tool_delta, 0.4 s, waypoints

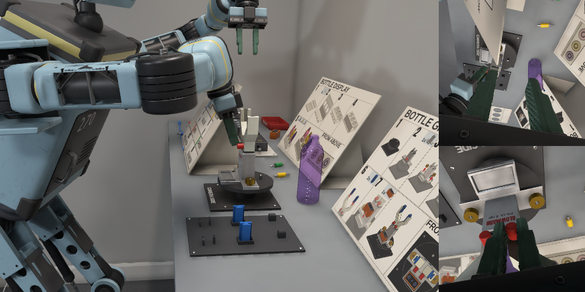R 45 272 1003, 31 95 5, -13 -1 99, 12. L 85 61 1235, 4 93 -37, 100 0 10, 33. Base. Camera 425, 1 28 96, 100 -3 0

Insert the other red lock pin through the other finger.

R491500502500500500496 L500500500 B500500500
